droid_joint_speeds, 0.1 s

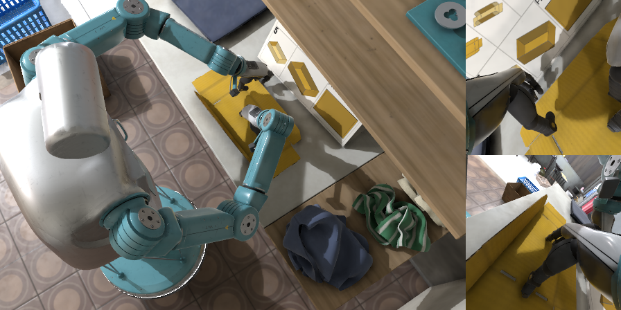R joints 49 13 -40 79 64 -81 -54, 500 -40 810, 0 0 -100, -1 100 0, 77, tips 14 -16 120, 16 108 123, 6 44 74. L joints 80 23 -94 82 41 -59 66, 593 76 814, -3 1 -100, -99 15 3, 30, tips 15 -12 112, 17 -71 111, 6 -44 74. Torso joints 280. Base. Camera 174 -546 2155, 16 32 -93, 83 -55 -5

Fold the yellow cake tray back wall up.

[-0.01, 0.00, 0.00, -0.02, 0.00, 0.02, -0.02, 0.23, 0.000, 0.000, 0.000, 0.000, 0.000, 0.000, 0.000, 0.000, 0.000, -0.03, -0.04, 0.02, -0.14, 0.12, 0.03, -0.11, 0.64, 0.000, 0.000, 0.000, 0.000, 0.000, 0.000, 0.000, 0.000, 0.000, 0.009, 0.000, 0.000, 0.00]
